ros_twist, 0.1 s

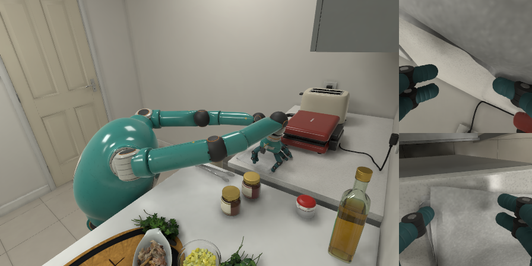R 651 -134 28, -13 15 -98, -69 70 20, 70, tips 0 -44 144, 12 43 145, -12 42 145. L 786 -103 30, 45 -64 -62, 53 75 -39, 56, tips 0 37 135, 12 -36 136, -12 -36 136. Camera 304 -970 614, 6 90 -43, 99 -10 -7

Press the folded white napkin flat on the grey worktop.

right_twist: {linear: {x: 0.000, y: 0.000, z: 0.000}, angular: {x: 0.00, y: 0.00, z: 0.00}}
right_gripper: {position: 0.070}
right_thumb: {thumb_x: 0.000, thumb_y: 0.000, thumb_z: 0.000}
right_index: {index_x: 0.000, index_y: 0.000, index_z: 0.000}
right_middle: {middle_x: 0.000, middle_y: 0.000, middle_z: 0.000}
left_twist: {linear: {x: 0.001, y: 0.004, z: -0.004}, angular: {x: 0.00, y: 0.00, z: 0.00}}
left_gripper: {position: 0.056}
left_thumb: {thumb_x: 0.000, thumb_y: 0.000, thumb_z: 0.000}
left_index: {index_x: 0.000, index_y: 0.000, index_z: 0.000}
left_middle: {middle_x: 0.000, middle_y: 0.000, middle_z: 0.000}
